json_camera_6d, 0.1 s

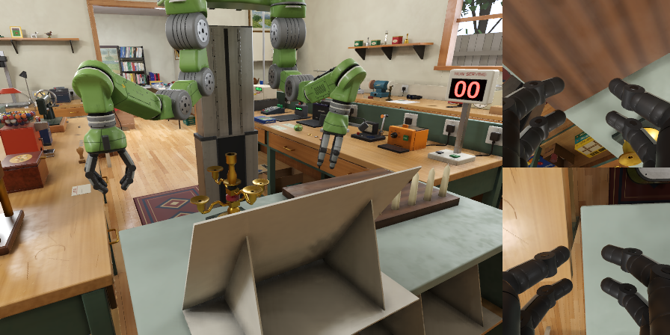R -350 42 780, 2 94 33, 89 -17 42, 29, tips 18 -23 147, 18 22 147, -18 22 147, -18 -22 147. L 231 -23 944, -15 92 37, -23 33 -92, 41, tips 19 28 146, 18 -29 147, -18 -29 147, -18 29 147. Base. Camera 1321, -2 -94 -33
{"right": {"position": [-0.350, 0.042, 0.780], "rotation": [-0.448, -0.289, 0.846, 0.894, -0.168, 0.416], "gripper": 0.029, "thumb": [0.018, -0.023, 0.147], "index": [0.018, 0.022, 0.147], "middle": [-0.018, 0.022, 0.147], "ring": [-0.018, -0.022, 0.147]}, "left": {"position": [0.231, -0.023, 0.944], "rotation": [0.961, 0.224, -0.164, -0.233, 0.328, -0.915], "gripper": 0.041, "thumb": [0.019, 0.028, 0.146], "index": [0.018, -0.029, 0.147], "middle": [-0.018, -0.029, 0.147], "ring": [-0.018, 0.029, 0.147]}, "base": [0.000, 0.000, 0.000]}

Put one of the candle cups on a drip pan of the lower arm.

{"right": {"position": [-0.350, 0.042, 0.780], "rotation": [-0.448, -0.289, 0.846, 0.894, -0.168, 0.416], "gripper": 0.030, "thumb": [0.018, -0.023, 0.146], "index": [0.018, 0.023, 0.147], "middle": [-0.018, 0.023, 0.147], "ring": [-0.018, -0.023, 0.147]}, "left": {"position": [0.279, -0.007, 0.963], "rotation": [0.979, 0.201, -0.028, -0.095, 0.335, -0.937], "gripper": 0.041, "thumb": [0.019, 0.028, 0.146], "index": [0.018, -0.029, 0.147], "middle": [-0.018, -0.029, 0.147], "ring": [-0.018, 0.029, 0.147]}, "base": [0.000, 0.000, 0.000]}
